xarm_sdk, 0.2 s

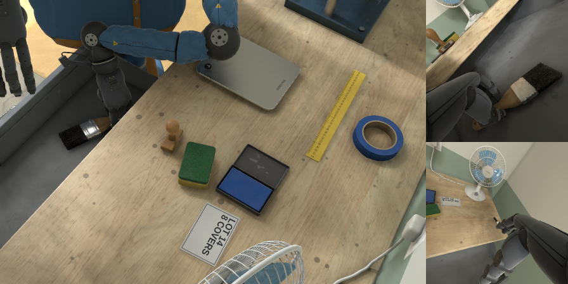R 515 -198 441, 0 0 -100, 100 0 0, 96, tips 17 -13 122, 29 106 124, 6 107 125, -18 107 121. L 352 -43 19, 0 0 -100, -95 -31 0, 18, tips 17 -28 123, 25 -63 125, 6 -61 125, -13 -42 58. Camera 1189 -87 1168, -52 20 -83, 23 97 9
right.set_servo_cartesian([514.5, -197.8, 441.0, -179.9, -0.1, 89.9])
right.set_gripper_position(850)
right.move_thumb(16.8, -12.7, 121.9)
right.move_index(29.1, 105.9, 123.5)
right.move_middle(5.6, 107.0, 124.6)
right.move_ring(-18.0, 106.8, 121.1)
left.set_servo_cartesian([352.4, -42.9, 19.4, -179.8, 0.0, -71.9])
left.set_gripper_position(159)
left.move_thumb(16.7, -27.7, 123.4)
left.move_index(25.0, -63.1, 124.7)
left.move_middle(5.6, -61.2, 124.9)
left.move_ring(-13.4, -41.8, 57.7)

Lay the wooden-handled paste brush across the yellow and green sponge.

right.set_servo_cartesian([514.4, -197.9, 441.1, -180.0, 0.0, 89.9])
left.set_servo_cartesian([352.7, -42.6, 24.8, -179.8, 0.0, -71.9])
left.set_gripper_position(29)
left.move_thumb(17.7, -41.3, 119.5)
left.move_index(24.9, -58.3, 122.9)
left.move_middle(5.6, -54.1, 122.1)
left.move_ring(-13.4, -42.6, 56.2)
